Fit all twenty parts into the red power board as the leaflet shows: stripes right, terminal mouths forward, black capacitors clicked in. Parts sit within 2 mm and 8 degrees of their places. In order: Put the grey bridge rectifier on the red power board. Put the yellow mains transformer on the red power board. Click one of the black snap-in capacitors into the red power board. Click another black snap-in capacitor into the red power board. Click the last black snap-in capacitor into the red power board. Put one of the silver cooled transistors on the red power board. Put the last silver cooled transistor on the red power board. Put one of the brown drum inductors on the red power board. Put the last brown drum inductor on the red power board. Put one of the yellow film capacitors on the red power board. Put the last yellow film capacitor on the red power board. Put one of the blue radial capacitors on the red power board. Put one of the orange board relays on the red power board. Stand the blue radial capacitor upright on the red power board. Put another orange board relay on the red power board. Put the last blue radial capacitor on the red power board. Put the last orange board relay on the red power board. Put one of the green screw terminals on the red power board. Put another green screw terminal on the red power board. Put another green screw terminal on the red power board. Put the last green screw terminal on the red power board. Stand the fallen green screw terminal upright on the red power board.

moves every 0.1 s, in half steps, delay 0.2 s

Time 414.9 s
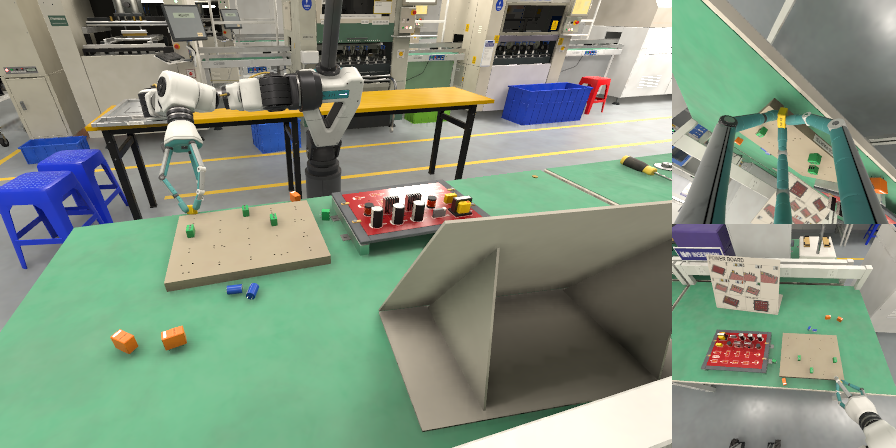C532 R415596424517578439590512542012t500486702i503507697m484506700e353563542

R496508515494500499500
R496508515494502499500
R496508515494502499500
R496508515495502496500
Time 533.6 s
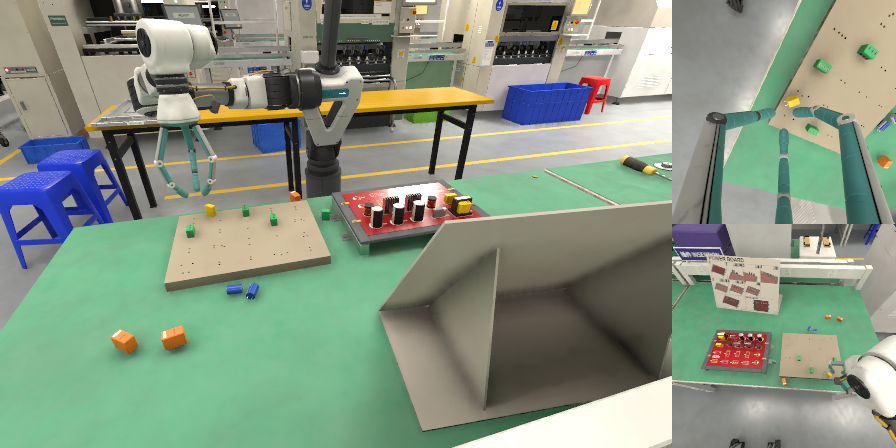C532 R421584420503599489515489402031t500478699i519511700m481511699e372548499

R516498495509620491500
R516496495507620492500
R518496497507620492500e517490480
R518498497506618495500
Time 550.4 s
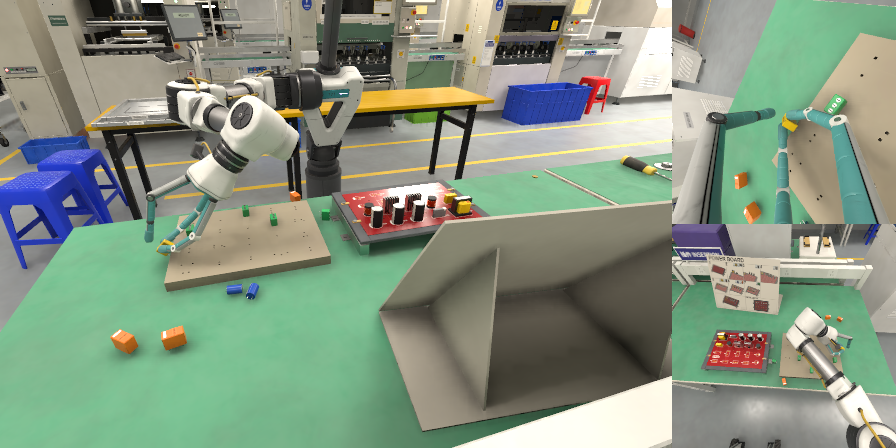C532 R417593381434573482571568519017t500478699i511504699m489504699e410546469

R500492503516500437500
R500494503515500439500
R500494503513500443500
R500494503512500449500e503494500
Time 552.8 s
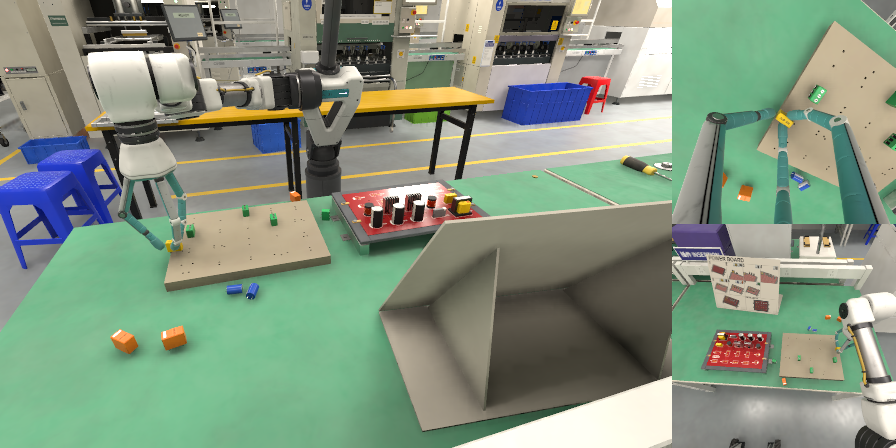C532 R421594382501600501596499526016t500478699i511506699m491503699e405543472

R552418524500498503500
R596434536e517466500
R630456549501496502500e511468502
R643472554e511462505
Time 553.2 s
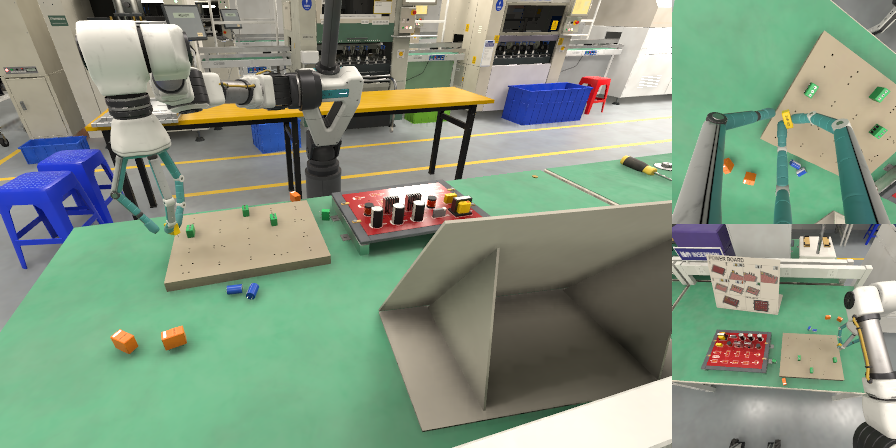C532 R422582383501600500596499527017t500478699i508515700m493500698e408538471

R649484557501496502500e519472499
R650492556e529482492
R653496557503496500500i498493498e539488486
R653498557502496499500i498496498e544486485
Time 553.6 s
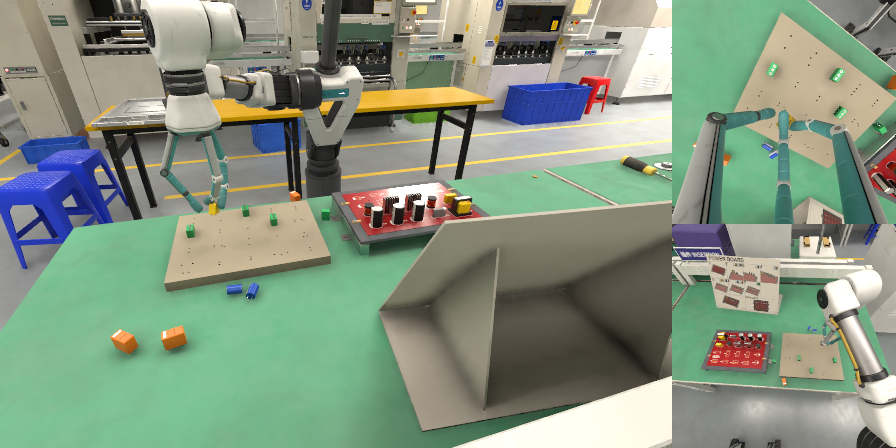C532 R443577391499600500596501528022t500478699i493514695m513495689e409533472

R653498557502496499500e552474487
R471496494500500500500i498495499e496506501
Re483520500
hold
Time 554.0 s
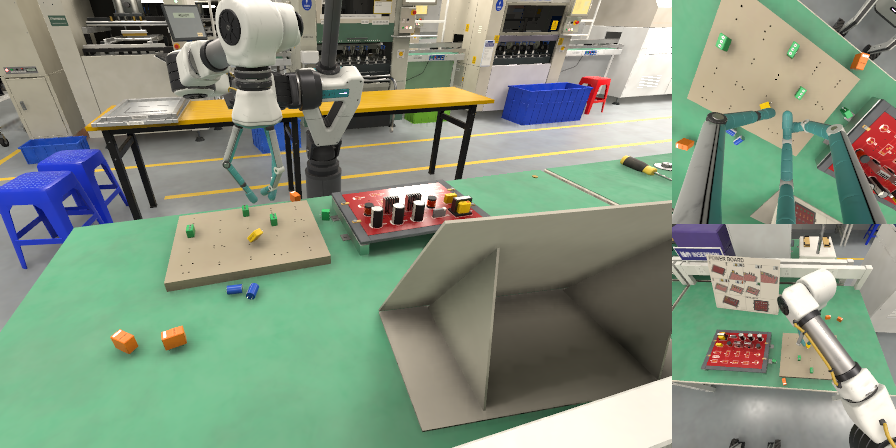C532 R468577399498600501595501530020t500478699i491511694m513498690e415529471

hold
R494496499498500501500
R502492503t500503500i521505505m471511509
R504480499498494501500t500498500i526508505m467514509e516480498
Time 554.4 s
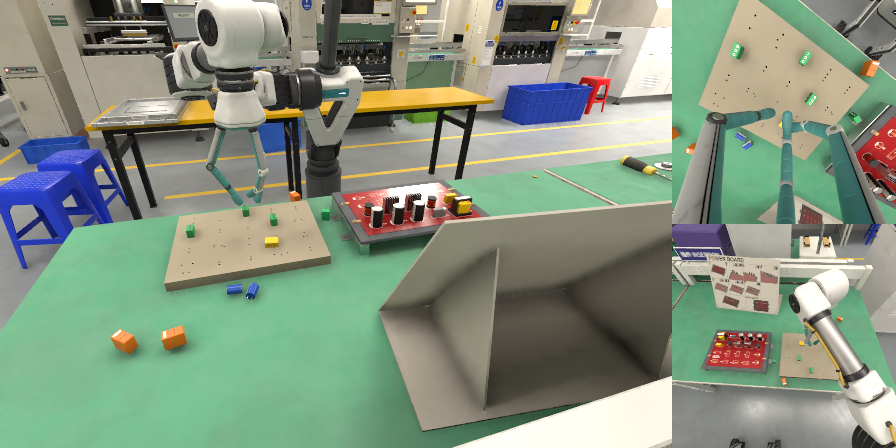C532 R458577396499600501595501530019t500478699i491510694m513498691e412531471

R511470492500482500500t500492500i528509504m466515507e529470499
R522468479500458500500t500490500i519501501e552472487
R532478466500436500500m492504500e569484479
R538496457502414499500
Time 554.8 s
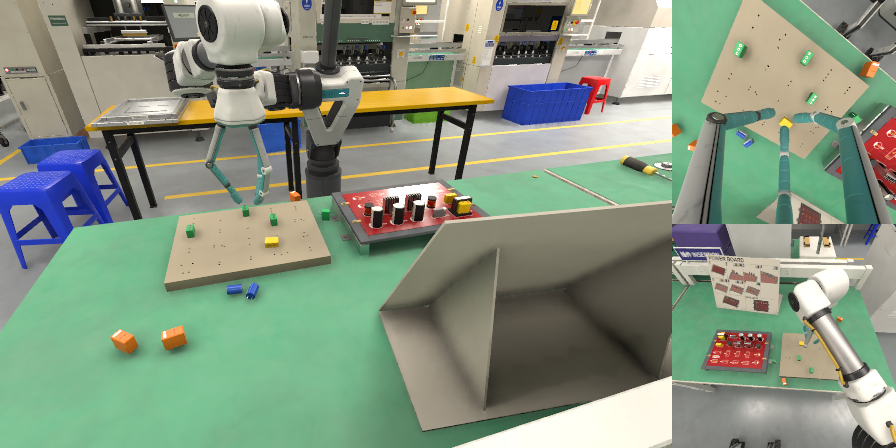C532 R458575395498600501594501533033t500476699i515518699m482511699e413529471

R538512457502400499500
R532528466502392499500
R524544475500388500500
R517554483500392500500e521532487
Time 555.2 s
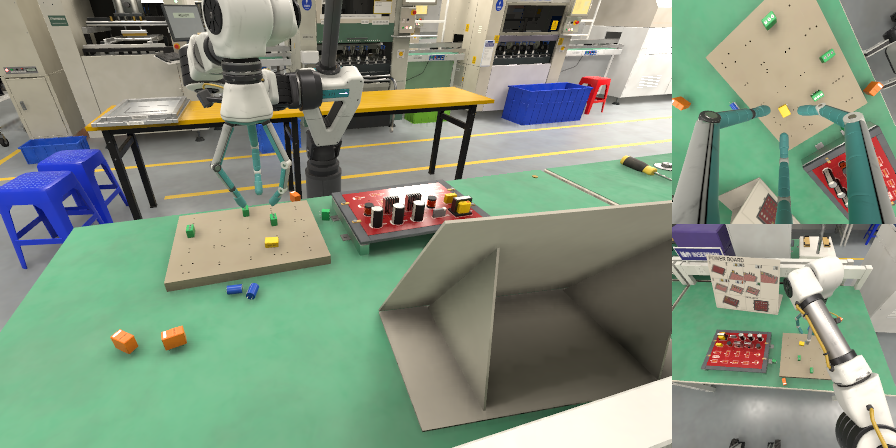C532 R464573389499600501573500568048t500470699i526516699m474515699e424527468

R510554490500400500500
R506552495499414498500
R504550499499432498500
R503546500499454498500
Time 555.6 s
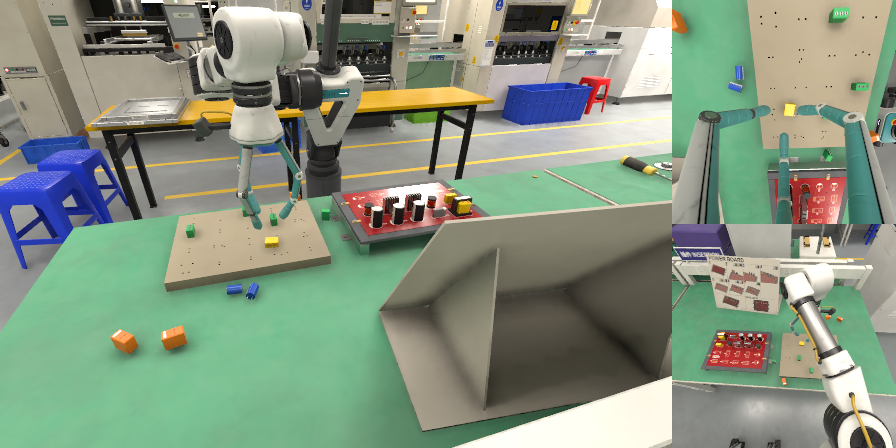C532 R467581385498600501522499598048t500470699i526515699m474515699e428531466

R502536503500474500500
R502522503500488500500
R501508504
hold
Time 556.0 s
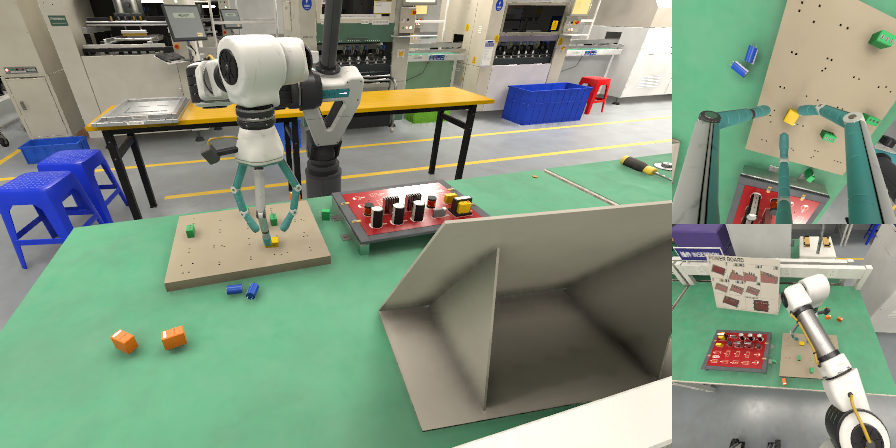C532 R467589385499600501491499600048t500470699i526516699m474515699e426536465

R501498504
hold
hold
R501504504
R501512504497500500500
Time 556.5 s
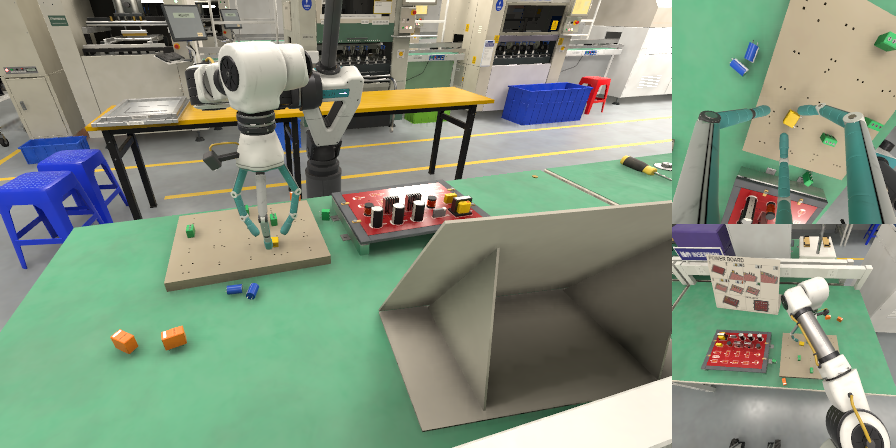C532 R467591385499600501489499599048t500470699i526516699m474515699e425537465

R501520504
R501522504
R502520503499500498500
R502514503
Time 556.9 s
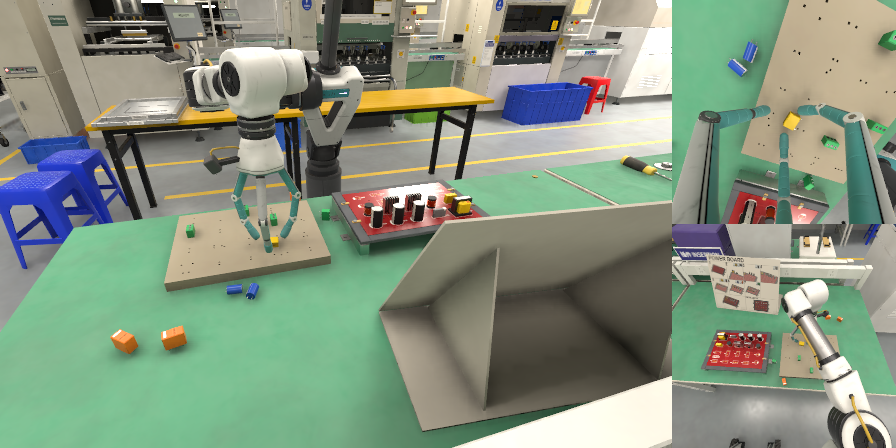C532 R467593385499600500489500599048t500470699i526516699m474515699e424538465

R501508502
hold
hold
hold
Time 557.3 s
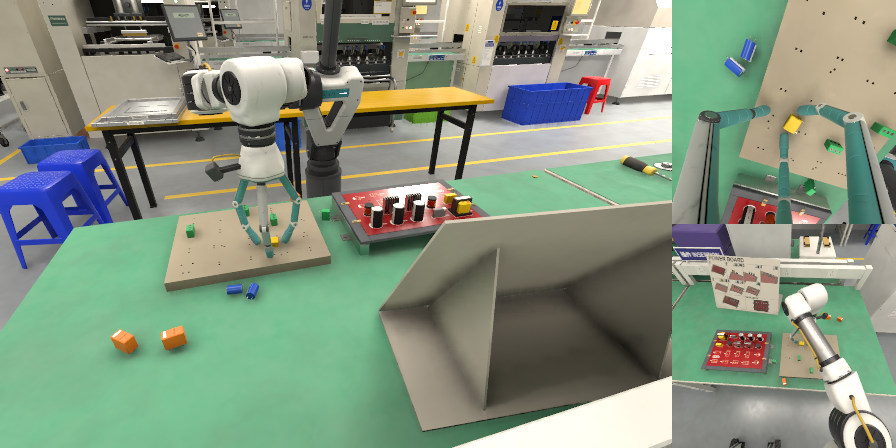C532 R467596385500600499489501599048t500470699i526516699m474515699e423539465

Rt500504500i497498500m503498500
Rt500503502i496497502m504498502
Rt500503502m504498502
Rt500505501i496497501m504498501
Rt500507499i494497500m506497500
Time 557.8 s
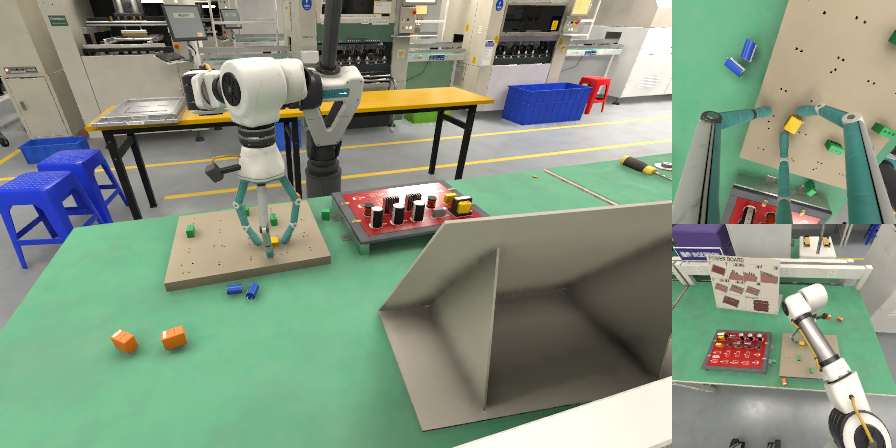C532 R467596385500600499489501599043t500472700i524514700m476514700e423539465

Rt500508499i494497500m506496500
Rt500507499i494497500m506496500
Rt500507500i494497500m506496500
Rt500507499i493497499m507497499
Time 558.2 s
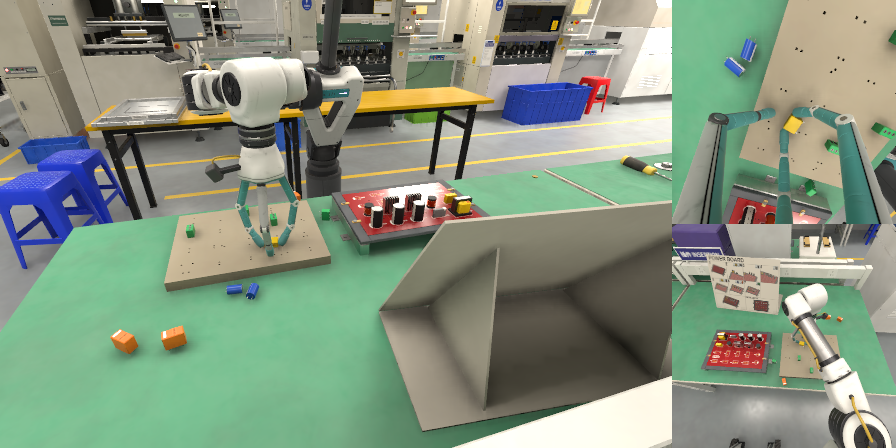C532 R467596385500600499489501599030t500479700i519511701m481511701e423539465

Ri493497499m508498499
Ri493498499
Rt500501500i493499499m507499499
hold
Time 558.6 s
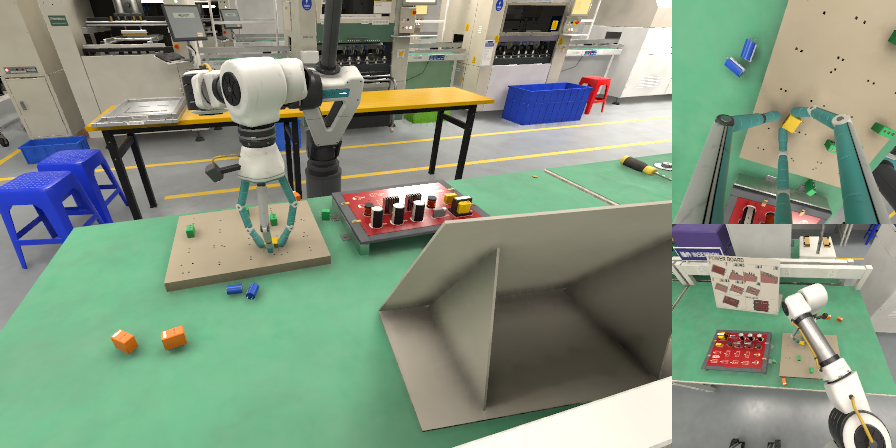C532 R467596385500600499489501599021t500488699i518508702m482508702e423539465

hold
R501480504e512490499
R498460504e516482498
R488436507498508504500e514470502
R471424508495518511500e511466505
R447436512491536519500
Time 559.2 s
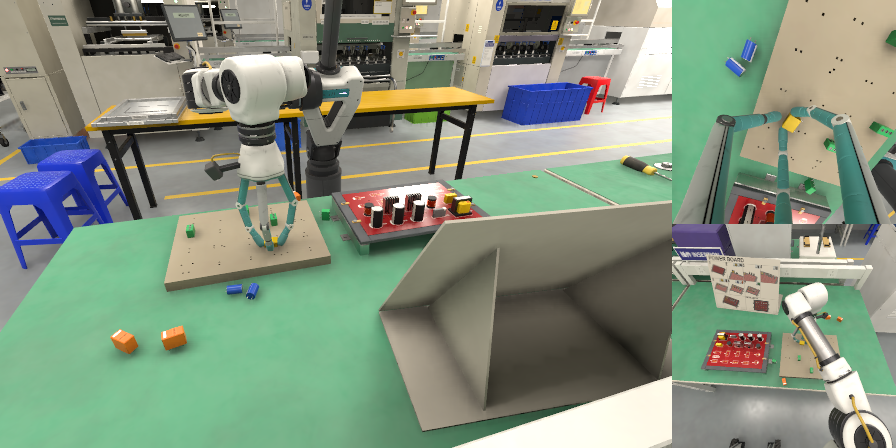C532 R467594385500600500489500599021t500489699i518508702m482508702e423538466

R423456514487552527500
R410476516482566533500
R409488517477574537500
R411492518473578537500e471496511
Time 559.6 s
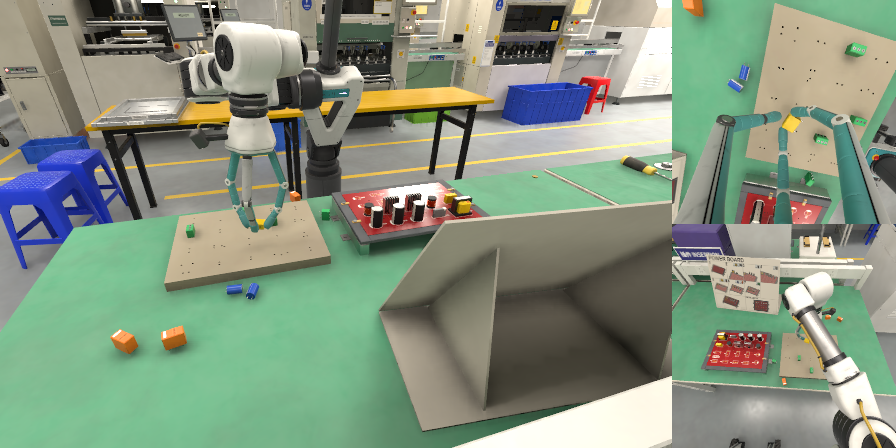C532 R459584385491600496505504600021t500489699i518508702m482508702e421533467

R414494518467578536500e472484516
R414498518462576536500e470484517
R416502517456574535500e473480517
R411506518453572534500e471486518
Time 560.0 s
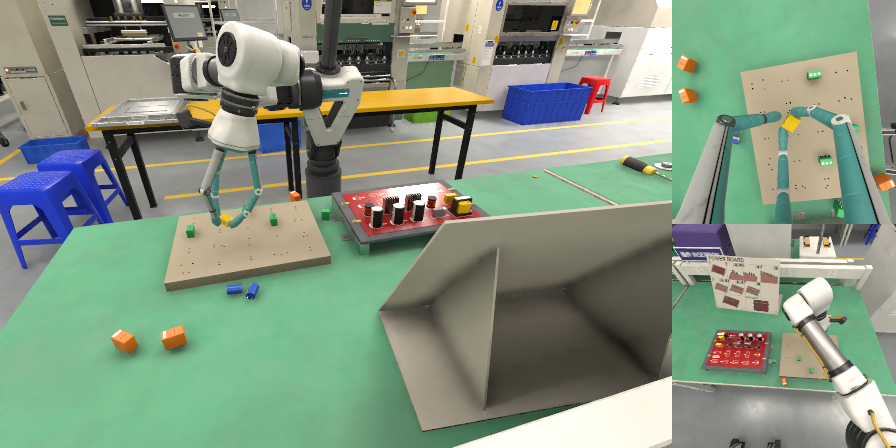C532 R443583387469595491542522588021t500489699i518508702m482508702e415531470

R409508515451568531500e470494517
R406512517450562529500
R409518517452554525500
R425532516461542521500
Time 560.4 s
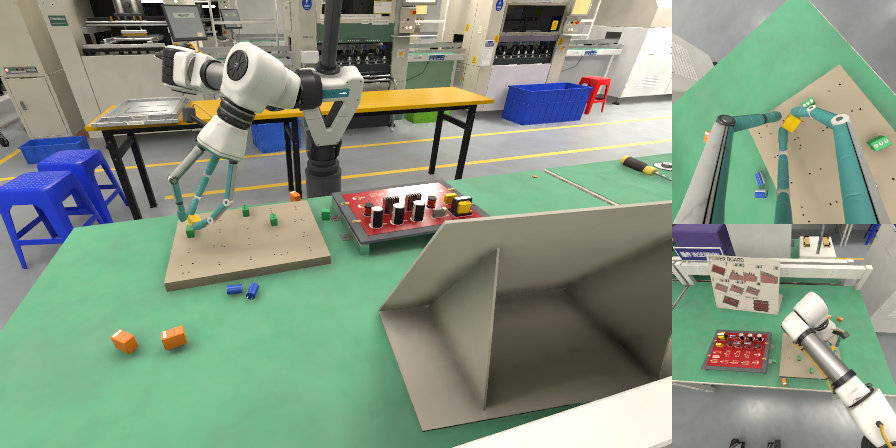C532 R427583389447584485565551556021t500489699i518508702m482508702e409528474

R444544511471530514500
R468550506
R488546504491508504500
R501532504
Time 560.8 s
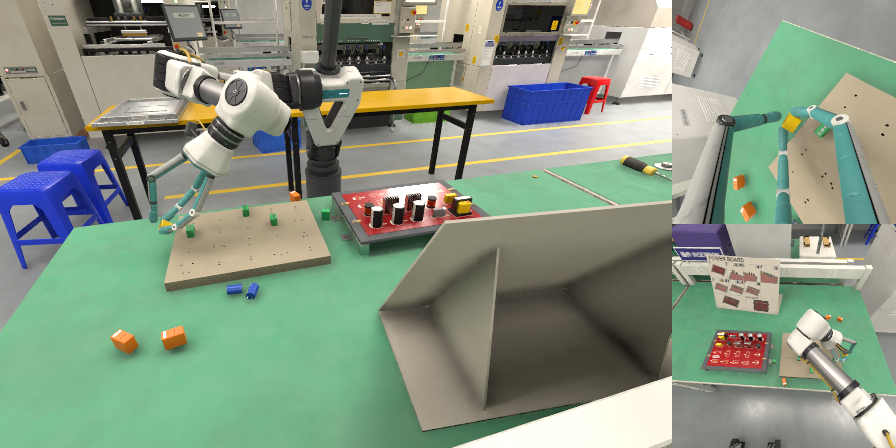C532 R413587390434573482569569524021t500489699i518508702m482508702e403532476

R508516504499500498500
R508502504505500479500
R505492504511500457500e479494515
R498486501515500442500
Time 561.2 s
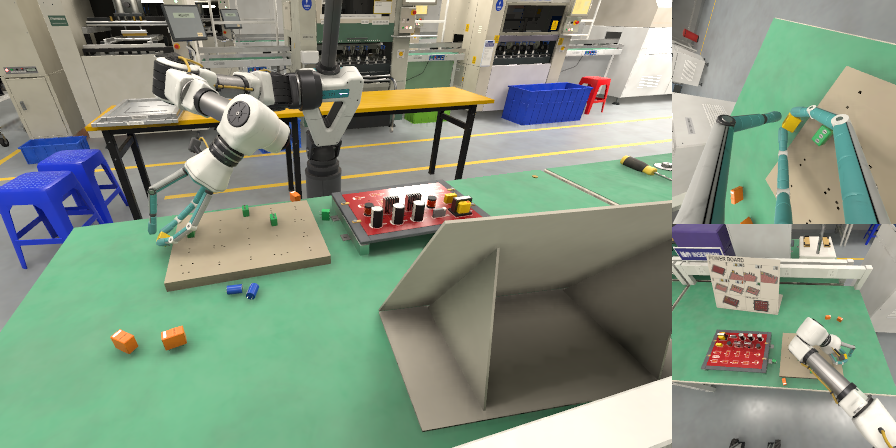C532 R412594390432571482568571519021t500489699i518508702m482508702e402535475

R496486501516500437500
R494490502516500437500
R496492501515500439500
R496492501513500443500
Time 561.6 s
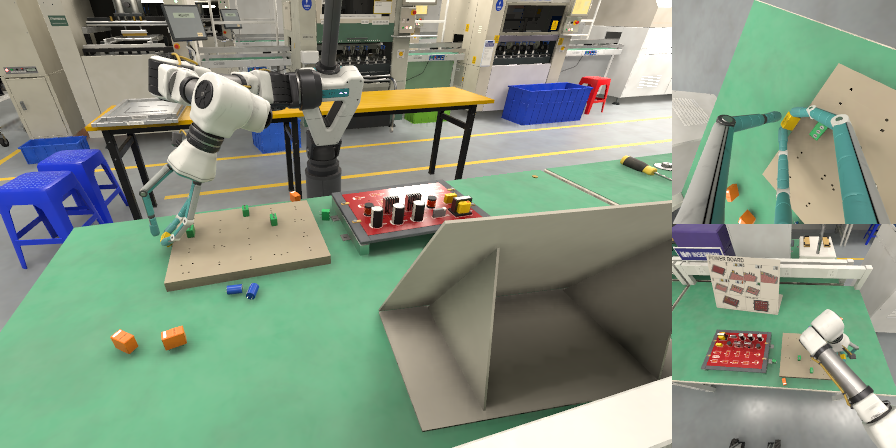C532 R413594391452587488584549523020t500489699i517508702m483508702e397534478

R498492501512498449500
R498494501510498456500
R500496503509500461500
R502496503506500474500
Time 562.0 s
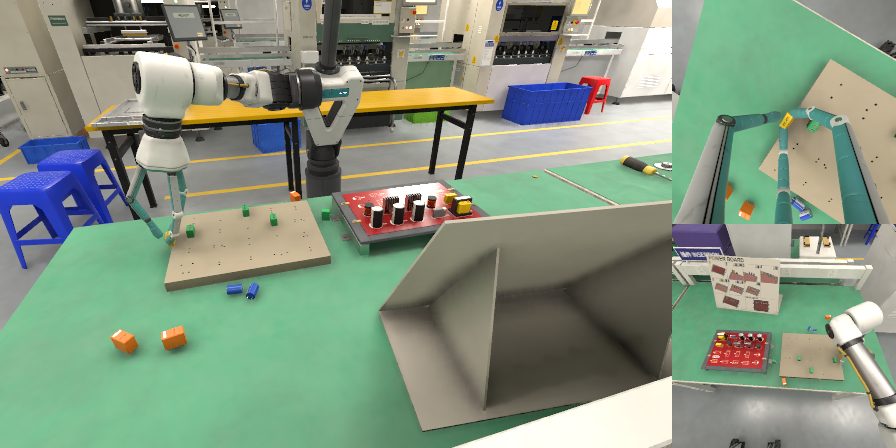C532 R414594391482598496595518526017t500489699i515508702m485508702e393535480

hold
hold
hold
hold
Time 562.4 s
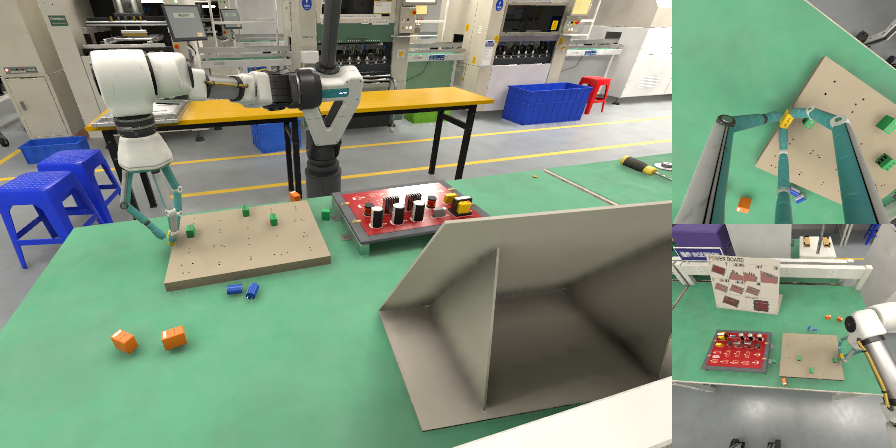C532 R415594391499600500596500527018t500489699i515508702m485508702e393536481

Ri489495497m511495497
Ri483493495m517493495
hold
Ri483497496m517497496
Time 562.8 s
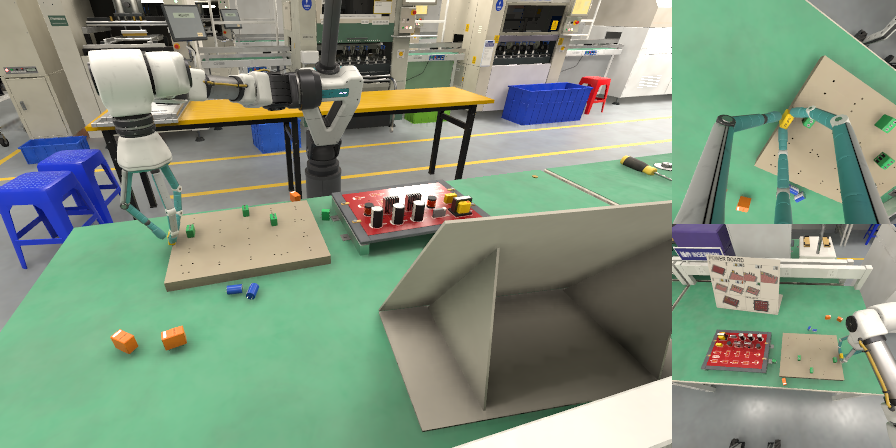C532 R415594391500600500596500527019t500489699i517507702m483507702e393536481

Rm517499496
hold
hold
hold
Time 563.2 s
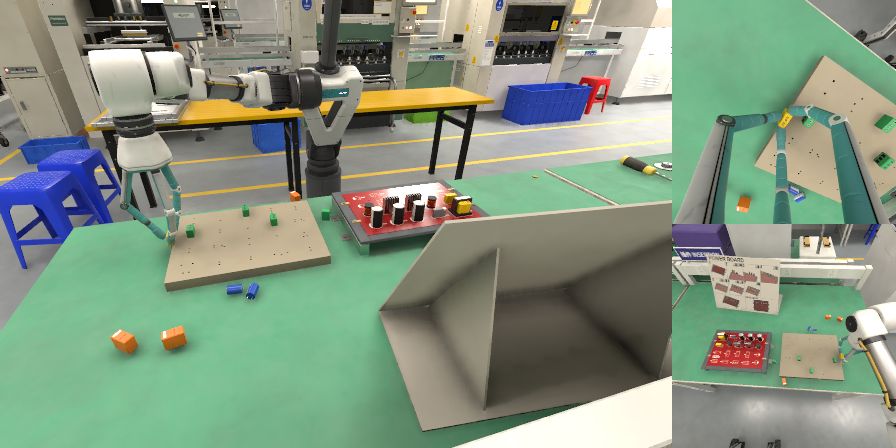C532 R415594391500600500596500527018t500489699i517505702m483504702e393536481

hold
R494478502e512488493
R492460503
R516438508500494500500
R547428517500486500500
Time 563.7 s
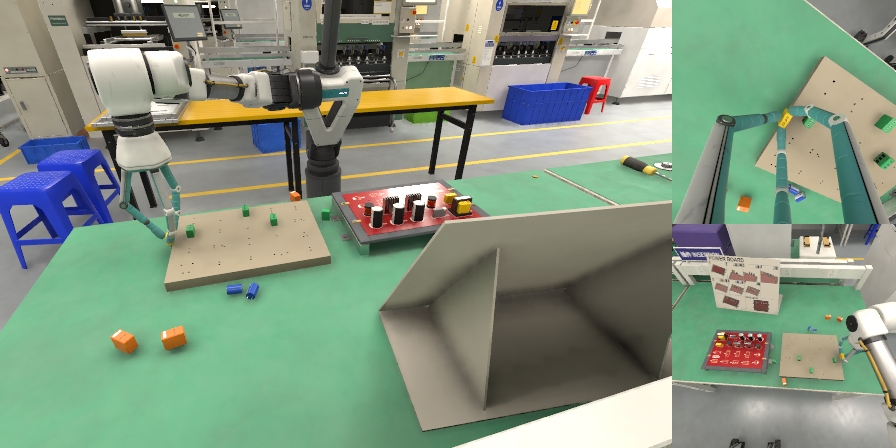C532 R414593391500600500596500527018t500489699i517505702m483505702e393536481

R592436527501478502500
R620450536501472502500e527478490
R638468540501466502500e533482484
R646480544501462502500e534486482
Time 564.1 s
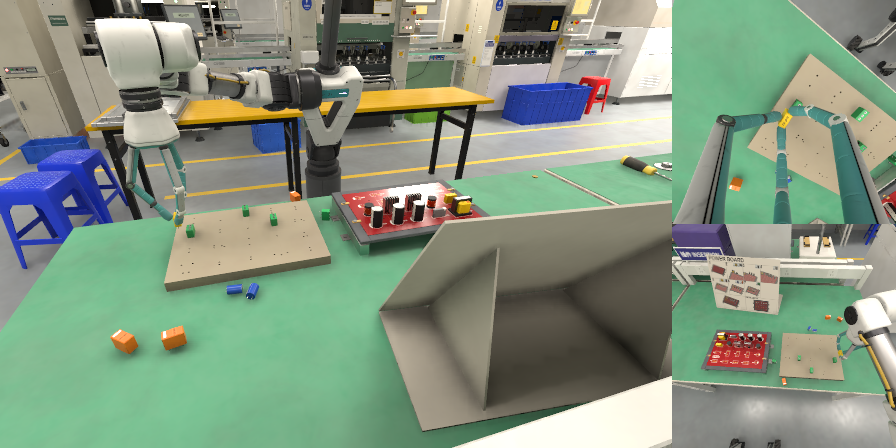C532 R423583393500600500594500534018t500489699i517505702m483505702e395532480

R649490545503460500500e540486480
R649496545502458499500
R648498543502456499500
R646498544502452499500
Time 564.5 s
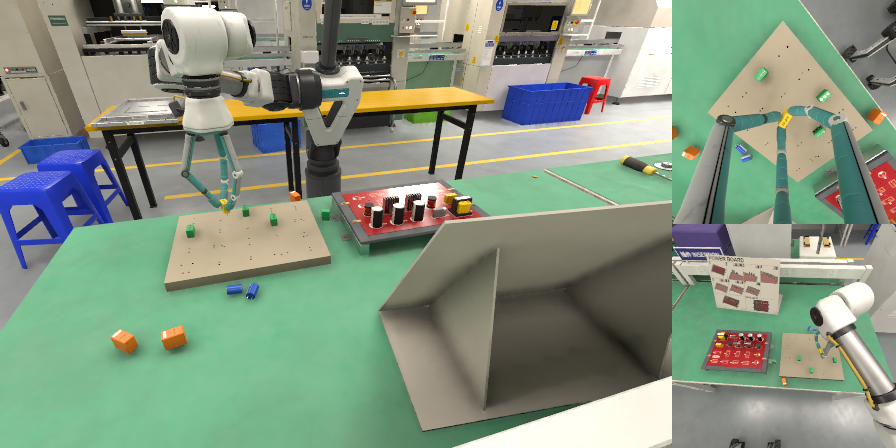C532 R446580400498600501585501553018t500489699i517505702m483505702e400528479

R646498544502450499500e564494468
R645498545502450499500e568490470
R645496545502450499500e573490471
R643498546502450499500e578494471
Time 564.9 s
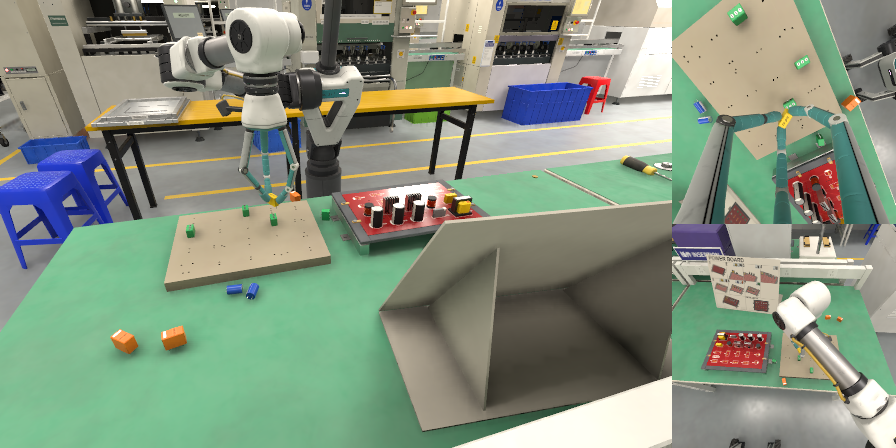C532 R469580407498600501568500573018t500489699i517505702m483505702e408527475

R645498545502450499500e588492471
R646498544503450498500e590496474
R645496543502450499500e598496475
R647496541502450499500e605500478
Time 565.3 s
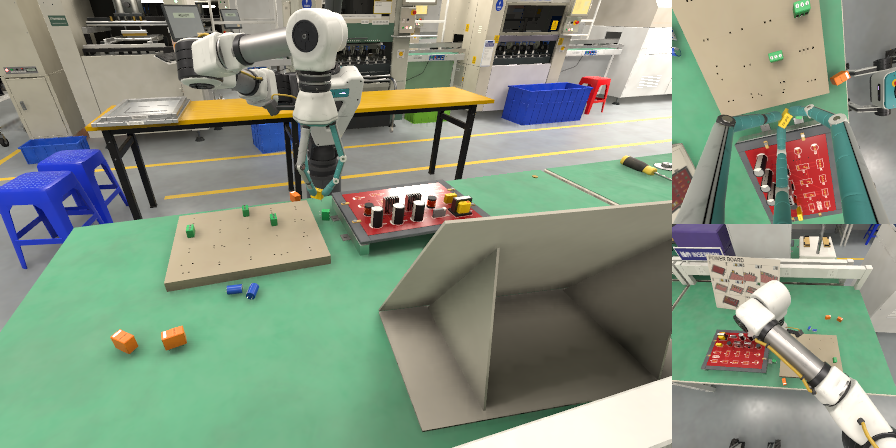C532 R492580414498600502545500589018t500489699i517505702m483505702e420524470

R645496543502450499500e610500481
R645498545502452499500e614500486
R646498547502454499500e617504491
R647498546502456499500e622506497
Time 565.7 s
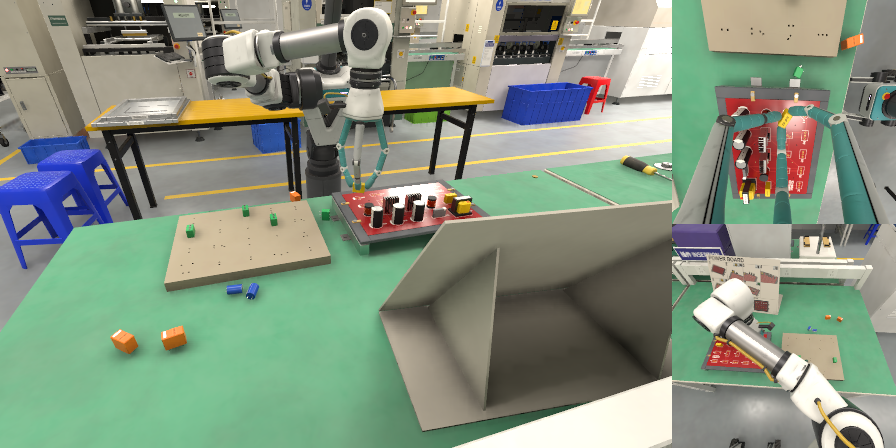C532 R515580421498600502519498598018t500489699i517505702m483505702e437523467

R647498546502458499500e628510503
R649500545500460497500e633512509
R643502544500464497500e633512516
R637506541500470497500e629514524
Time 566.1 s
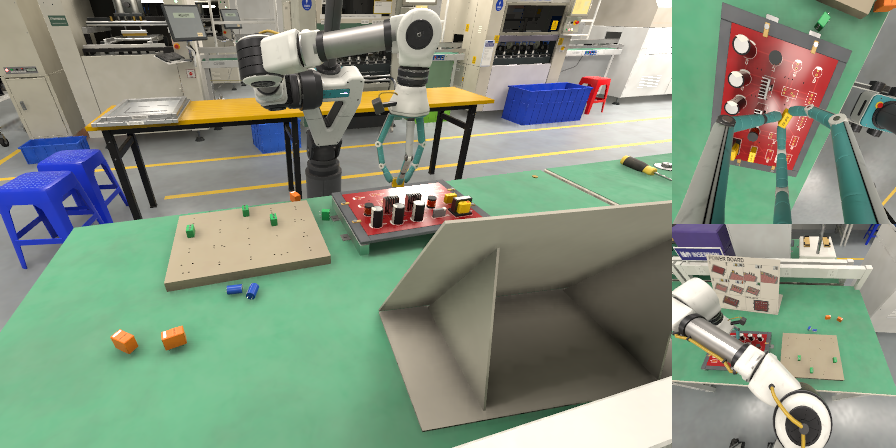C532 R539580428497600503494497600018t500489699i517505702m483505702e456523467

R616514537499476498500e612516525
R591522530499482498500e591520520
R557530520
R527534510
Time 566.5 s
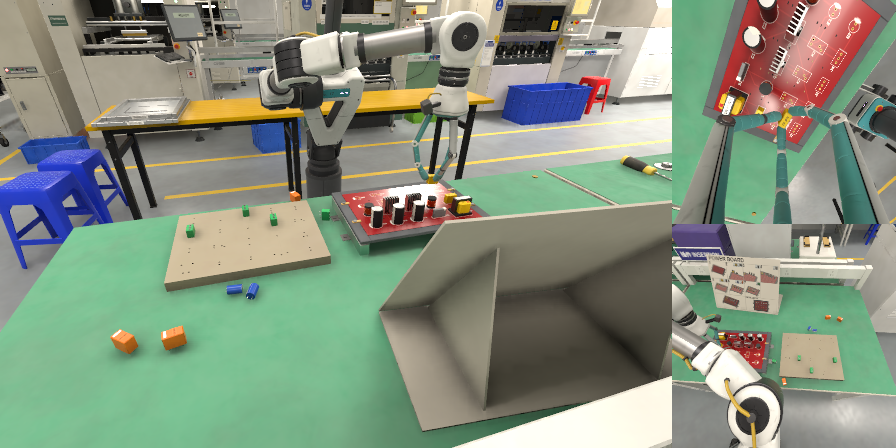C532 R560582435497600503477496597018t500489699i517505702m483505702e477524471

R508526504
hold
hold
hold
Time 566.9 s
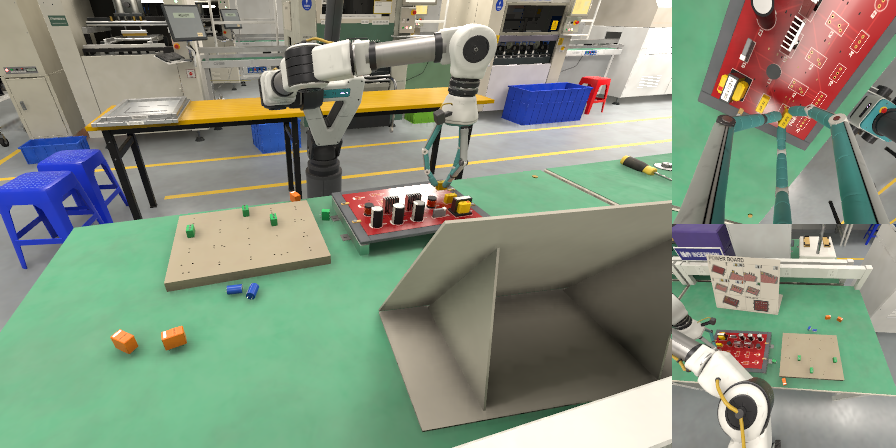C532 R565587436498600503474497597018t500489699i517505702m483505702e482527472

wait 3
R501500502
R502502499
R503504498499500498500
R502504499
R501504502
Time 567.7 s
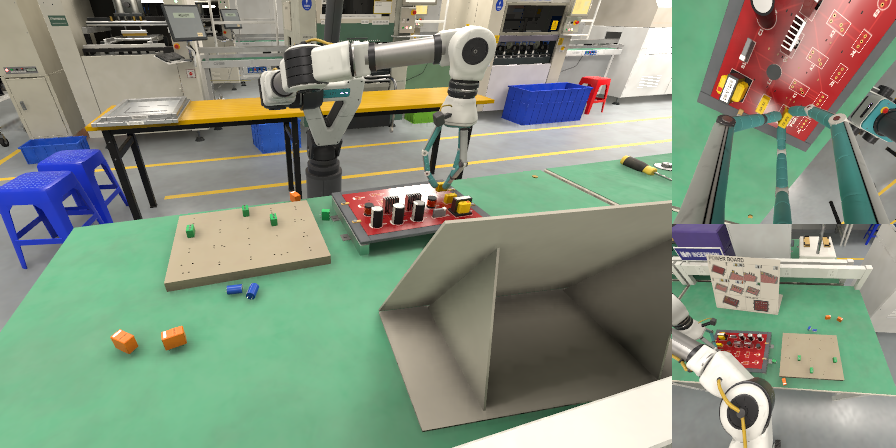C532 R565587436498600503474497597018t500489699i517505702m483505702e482528471

R500504503
R501506502
R501506502
R501506502
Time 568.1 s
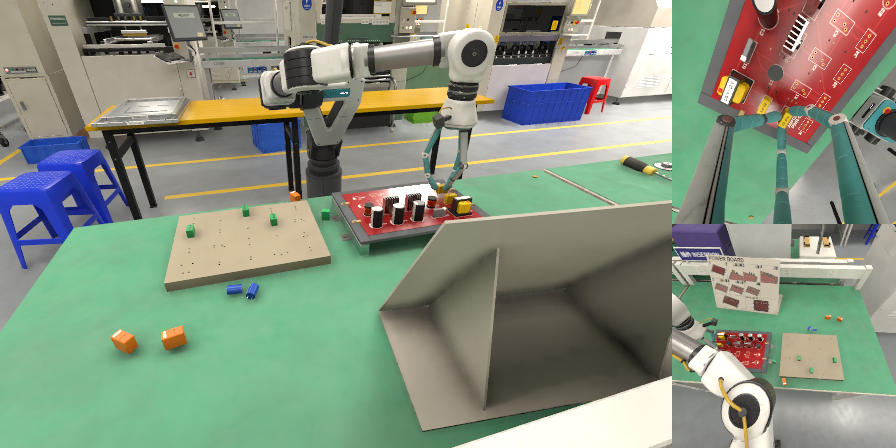C532 R565588435499600502474497597018t500489699i517505702m483505702e482528471

R501506504
R501504504
hold
hold
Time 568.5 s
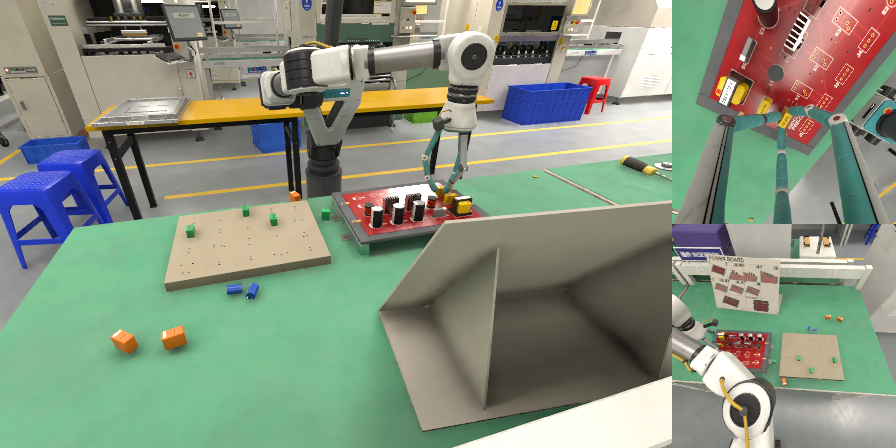C532 R565590435499600502474497597018t500489699i517505702m483505702e482529471

hold
hold
R500500503
R500502503
